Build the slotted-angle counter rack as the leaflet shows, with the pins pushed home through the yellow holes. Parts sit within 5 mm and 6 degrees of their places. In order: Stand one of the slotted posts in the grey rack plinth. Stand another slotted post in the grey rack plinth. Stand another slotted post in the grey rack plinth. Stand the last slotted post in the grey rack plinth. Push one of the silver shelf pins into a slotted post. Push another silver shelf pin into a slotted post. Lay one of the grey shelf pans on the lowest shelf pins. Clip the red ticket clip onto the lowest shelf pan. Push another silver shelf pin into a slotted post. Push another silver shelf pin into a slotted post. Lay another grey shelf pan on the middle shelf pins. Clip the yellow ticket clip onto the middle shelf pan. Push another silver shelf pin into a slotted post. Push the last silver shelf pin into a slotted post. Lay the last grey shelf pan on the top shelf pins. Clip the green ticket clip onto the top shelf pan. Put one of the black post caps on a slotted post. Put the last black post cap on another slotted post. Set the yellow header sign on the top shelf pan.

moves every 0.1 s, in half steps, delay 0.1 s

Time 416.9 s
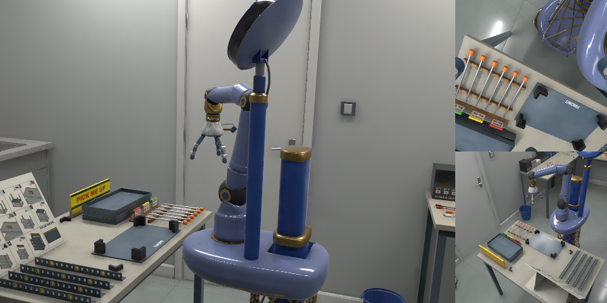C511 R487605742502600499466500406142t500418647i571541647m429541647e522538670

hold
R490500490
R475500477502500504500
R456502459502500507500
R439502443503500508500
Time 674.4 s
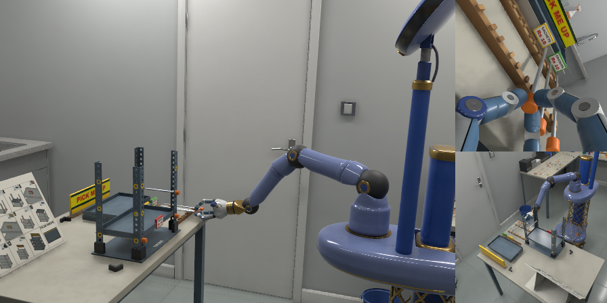C511 R468671768406520529516452586011t500487646i510506646m488509646e573596724

R566436471505500510500t500525485i473484478m529480476
R575450464502498504500t500527482i470483473m532478472
R579456459500498503500t500530480i467481470m535477468e532428495
R581458458
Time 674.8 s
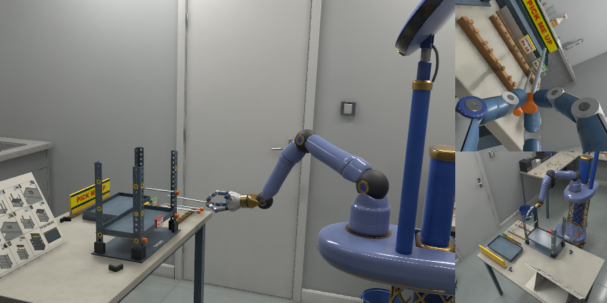C511 R483658761405514529519452585010t500487646i510506645m488508646e580580725

R582458456
R583460458
R581460455
R572460449
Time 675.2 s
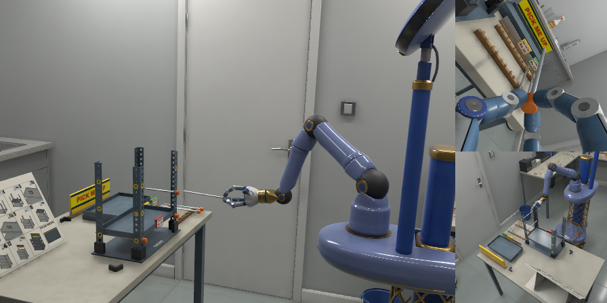C511 R503648751405514529519452585010t500487646i510505645m488509646e590562722

R549460433500498503500
R524462416
R507466405i468482471m534476468
R498468402502500504500
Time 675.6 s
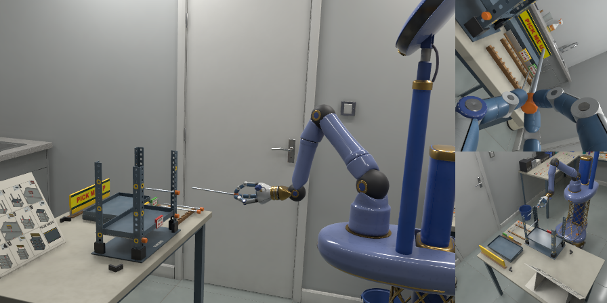C511 R511640734405513529519452586010t500487646i509505645m488508646e592552714

R485476401
R476488403
R468496402
R469498405
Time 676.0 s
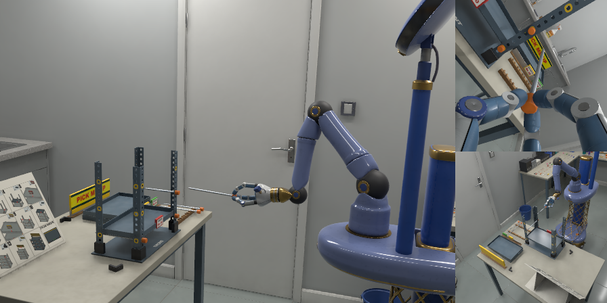C511 R507637712405511529520452585010t500487646i509505645m487508646e586550706

R469498405
R467498403
R466498402
R466498402t499529480m534475467
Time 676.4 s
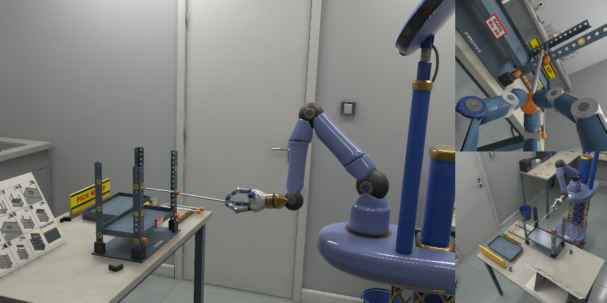C511 R501636694405511529520452585010t500487646i509505645m487508646e578551700

R466498405
R467498403
R469498405
R467496406t499529480i469483472m534475468
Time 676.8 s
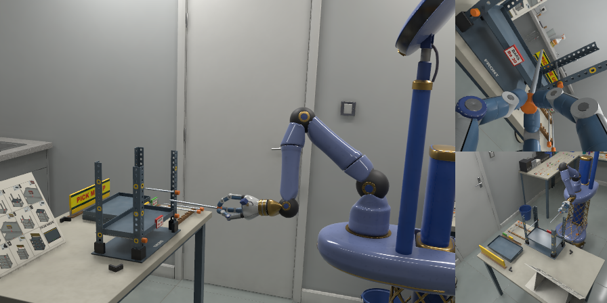C511 R492636669405511529520452585010t500487646i509505645m487508646e567555686

R467496406
R466498405
R462502406501498501500
R458502414
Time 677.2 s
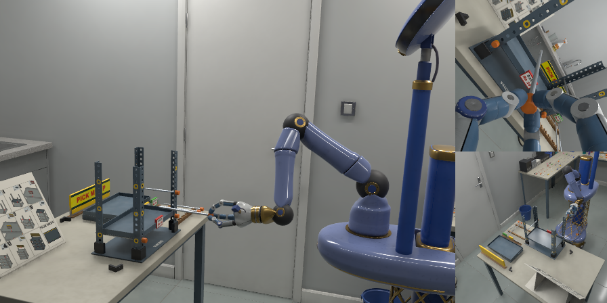C511 R485636649405511529520451585010t500487646i509505645m487508646e560561674

R461502433500498503500
R470502453
R485500478
Rt499529480i470483473
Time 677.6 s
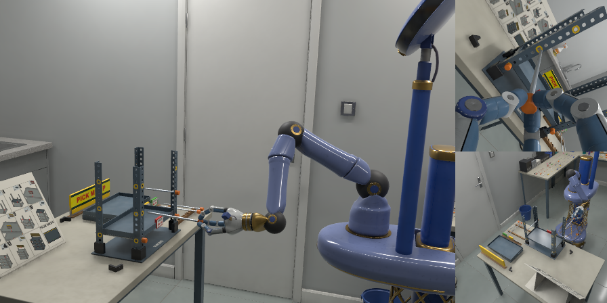C511 R478637638405510529521452585010t500487646i509505645m487508646e556565667

R500498500t499527483i472485477m531475471
Rt499522487i478488484m525478479
Rt499522488i479489485
R496498502500502500500t499522487m526478478
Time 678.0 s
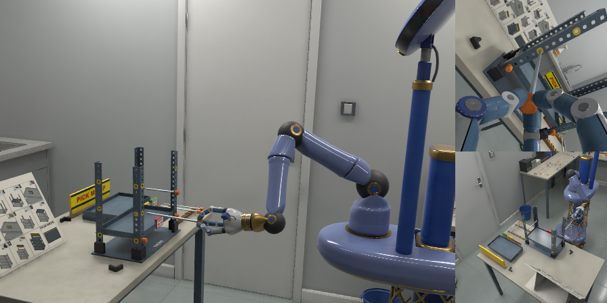C511 R478636637405510528520452585010t500486646i509505645m487508646e556565667

R492498503499502499500t499523487
R489498503500502497500
R490498505500502497500t499523486i480489485m526478478
R487498505
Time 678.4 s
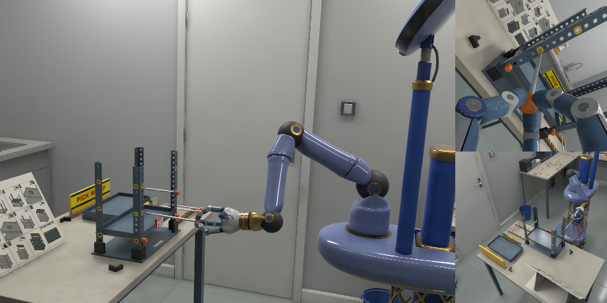C511 R476636638405511530521451585010t500486646i509505645m487508646e556565667

R485498505t499523486
R483500506t499523486
R485498508t499526483i477487482m529476473
R490498505t499529481i474485478m532475469
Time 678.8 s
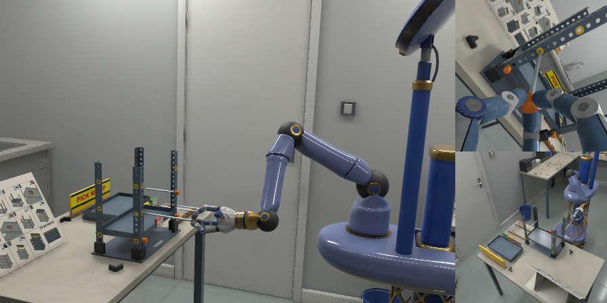C511 R473636639405512530521452585010t500486646i509505645m487508646e556565668

Rt499531479i471484475m535474465
Rt499531479
Rt499530479m534474467
R499500501t499530480i472484476
R487500505t499530480
R472498509t498530480e496510510
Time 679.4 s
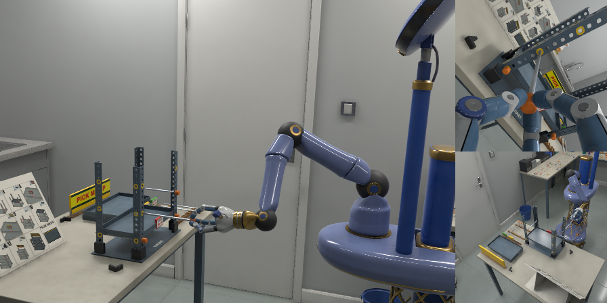C511 R471636640405512530521452585010t500487646i509505645m487508646e556566668

R454498514t498530480
R440500520t498530480
R436500522t498530480
R436498522t498530480
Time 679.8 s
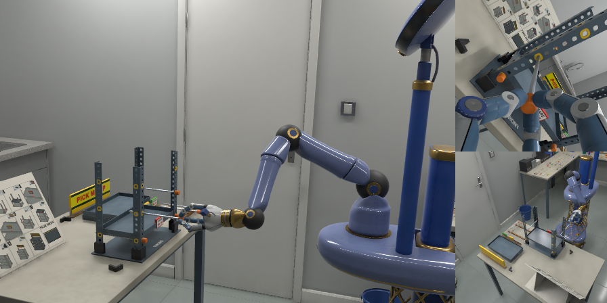C511 R458636644405512530521452585010t500487646i509505645m487508646e554569670

R434500521499500499500t498530480i473484477
R434500521t498530480
R433500522t498530480
R436498522t498530480
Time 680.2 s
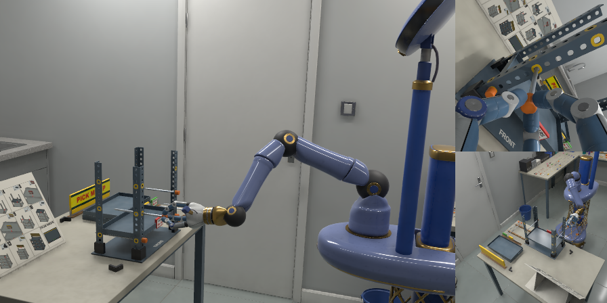C511 R445636648406512531522452585010t500487646i509505645m487508646e552573670

R450500516t498530480
R465500511t498530480
R483500506500498500500t498530480i473485478
R494500503t498528482i476486481m532475470
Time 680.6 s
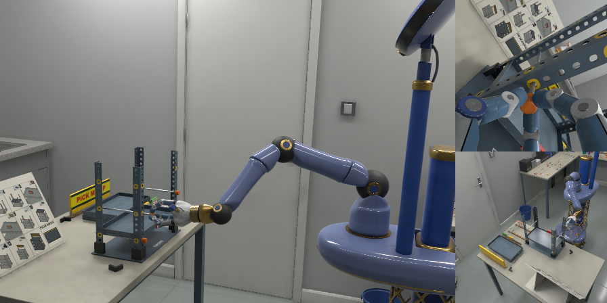C511 R435636651406513530521452585010t500487646i509505645m487508646e550579670

Rt498525484i479488485m529476474
R500500500t498522487i484490489m525477479
Rt498524486m527477476
R497500500500498500500t498524485m528476475
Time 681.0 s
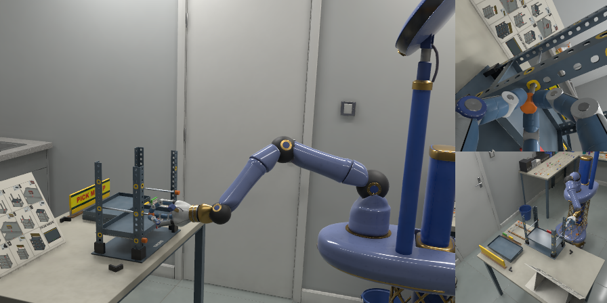C511 R435636651405512530521452585010t500486646i509505645m487508646e550579670

R494500503t498524485
R490500505t498524485
R487500505t498524485
R489500503t498524485
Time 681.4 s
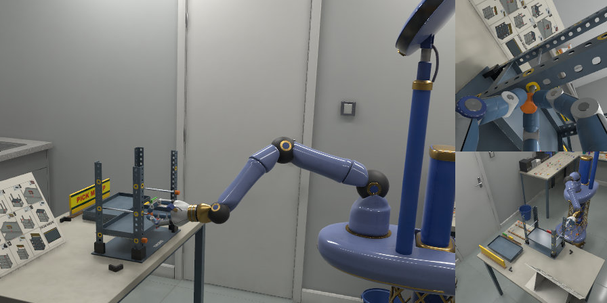C511 R433636652405513529520452585010t500486646i509505645m487508646e550580670

R489498503t498524485
R490500505t498525485
R492500503t498525485
R496500502t498525485i484491490
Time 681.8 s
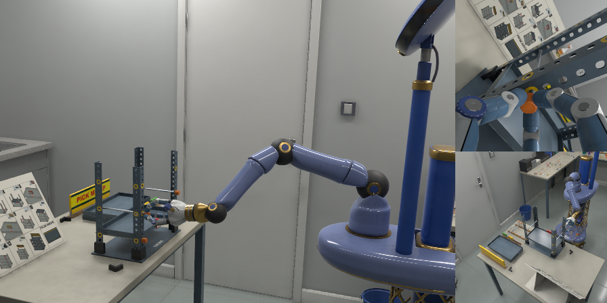C511 R431636653405513529520452585010t500486646i509505645m487508646e549581670

Rt498525485
Rt498525485m528476474
Rt498525485
R499500501t498525485i485491490
R496500502t498525485
R492500503t498525485
R489498503t498525485
